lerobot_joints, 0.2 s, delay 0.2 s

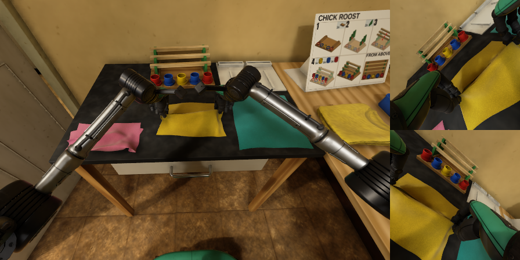R joints 54 33 -51 97 29 -75 46, 590 -117 849, 2 3 -100, 100 3 2, 0, tips 10 46 121, 22 51 126, 4 59 126, -13 48 122, -28 50 109. L joints 46 20 -39 93 21 -77 30, 595 80 844, 1 -1 -100, -99 17 -1, 0, tips 17 -38 123, 21 -51 126, 4 -46 124, -12 -47 121, -28 -49 109. Torso joints 233. Base. Head -3 42. Camera 142 -4 1280, 64 -4 -76, -5 -100 1
{"right_j1.pos": 53.6, "right_j2.pos": 33.3, "right_j3.pos": -51.1, "right_j4.pos": 97.5, "right_j5.pos": 28.9, "right_j6.pos": -75.1, "right_j7.pos": 46.4, "right_grip.pos": 0, "right_thumb_x.pos": 10.0, "right_thumb_y.pos": 46.0, "right_thumb_z.pos": 121.3, "right_index_x.pos": 21.6, "right_index_y.pos": 51.5, "right_index_z.pos": 125.8, "right_middle_x.pos": 3.8, "right_middle_y.pos": 59.4, "right_middle_z.pos": 125.6, "right_ring_x.pos": -12.7, "right_ring_y.pos": 48.3, "right_ring_z.pos": 121.7, "right_little_x.pos": -27.7, "right_little_y.pos": 49.7, "right_little_z.pos": 109.0, "left_j1.pos": 46.0, "left_j2.pos": 20.3, "left_j3.pos": -39.2, "left_j4.pos": 93.4, "left_j5.pos": 21.1, "left_j6.pos": -77.4, "left_j7.pos": 29.7, "left_grip.pos": 0, "left_thumb_x.pos": 16.9, "left_thumb_y.pos": -38.0, "left_thumb_z.pos": 123.2, "left_index_x.pos": 20.6, "left_index_y.pos": -51.3, "left_index_z.pos": 125.9, "left_middle_x.pos": 3.8, "left_middle_y.pos": -45.9, "left_middle_z.pos": 124.0, "left_ring_x.pos": -12.3, "left_ring_y.pos": -47.1, "left_ring_z.pos": 121.4, "left_little_x.pos": -27.8, "left_little_y.pos": -49.2, "left_little_z.pos": 109.3, "t1.pos": 233.1, "forward.pos": 0.0, "left.pos": 0.0, "turn_left.pos": 0.0, "pan.pos": -3.0, "tilt.pos": 42.0}

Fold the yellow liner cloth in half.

{"right_j1.pos": 54.3, "right_j2.pos": 33.1, "right_j3.pos": -50.8, "right_j4.pos": 97.7, "right_j5.pos": 29.5, "right_j6.pos": -76.2, "right_j7.pos": 46.1, "right_grip.pos": 0, "right_thumb_x.pos": 18.1, "right_thumb_y.pos": 66.9, "right_thumb_z.pos": 111.2, "right_index_x.pos": 19.2, "right_index_y.pos": 34.7, "right_index_z.pos": 117.9, "right_middle_x.pos": 4.3, "right_middle_y.pos": 50.1, "right_middle_z.pos": 121.5, "right_ring_x.pos": -12.7, "right_ring_y.pos": 48.6, "right_ring_z.pos": 121.3, "right_little_x.pos": -27.6, "right_little_y.pos": 50.1, "right_little_z.pos": 109.0, "left_j1.pos": 46.8, "left_j2.pos": 20.2, "left_j3.pos": -38.8, "left_j4.pos": 93.7, "left_j5.pos": 21.7, "left_j6.pos": -78.6, "left_j7.pos": 29.4, "left_grip.pos": 0, "left_thumb_x.pos": 18.2, "left_thumb_y.pos": -63.4, "left_thumb_z.pos": 111.9, "left_index_x.pos": 18.8, "left_index_y.pos": -31.6, "left_index_z.pos": 117.0, "left_middle_x.pos": 4.6, "left_middle_y.pos": -40.3, "left_middle_z.pos": 121.0, "left_ring_x.pos": -12.3, "left_ring_y.pos": -47.2, "left_ring_z.pos": 121.2, "left_little_x.pos": -27.7, "left_little_y.pos": -49.9, "left_little_z.pos": 109.3, "t1.pos": 233.1, "forward.pos": 0.2, "left.pos": 0.0, "turn_left.pos": 0.0, "pan.pos": -3.0, "tilt.pos": 42.0}
